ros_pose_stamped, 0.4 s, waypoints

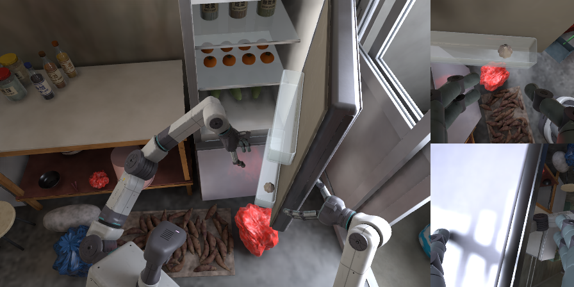R 730 -232 310, 11 91 -40, -96 0 -28, 126, tips 0 -76 145, 12 74 147, -12 74 147. L 771 24 251, 21 -46 -86, -91 -42 1, 55, tips 0 37 145, 12 -36 147, -12 -36 146. Camera 241 -262 1167, 45 37 -81, 63 -78 0
right_pose: {position: {x: 0.7300, y: -0.2316, z: 0.3103}, orientation: {x: -0.643, y: 0.535, z: 0.296, w: 0.462}}
right_gripper: {position: 0.1261}
right_thumb: {thumb_x: 0.0000, thumb_y: -0.0761, thumb_z: 0.1449}
right_index: {index_x: 0.0115, index_y: 0.0738, index_z: 0.1468}
right_middle: {middle_x: -0.0115, middle_y: 0.0741, middle_z: 0.1465}
left_pose: {position: {x: 0.7712, y: 0.0244, z: 0.2511}, orientation: {x: 0.814, y: -0.519, z: 0.220, w: 0.144}}
left_gripper: {position: 0.0555}
left_thumb: {thumb_x: 0.0000, thumb_y: 0.0369, thumb_z: 0.1454}
left_index: {index_x: 0.0115, index_y: -0.0356, index_z: 0.1470}
left_middle: {middle_x: -0.0115, middle_y: -0.0357, middle_z: 0.1463}

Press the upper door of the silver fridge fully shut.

right_pose: {position: {x: 0.7189, y: -0.1379, z: 0.3103}, orientation: {x: -0.674, y: 0.496, z: 0.307, w: 0.452}}
right_thumb: {thumb_x: 0.0000, thumb_y: -0.0749, thumb_z: 0.1456}
right_index: {index_x: 0.0115, index_y: 0.0736, index_z: 0.1468}
right_middle: {middle_x: -0.0115, middle_y: 0.0736, middle_z: 0.1468}
left_pose: {position: {x: 0.7320, y: 0.1211, z: 0.2711}, orientation: {x: 0.811, y: -0.520, z: 0.222, w: 0.150}}
left_gripper: {position: 0.0561}
left_thumb: {thumb_x: 0.0000, thumb_y: 0.0367, thumb_z: 0.1455}
left_index: {index_x: 0.0115, index_y: -0.0353, index_z: 0.1471}
left_middle: {middle_x: -0.0115, middle_y: -0.0360, middle_z: 0.1464}
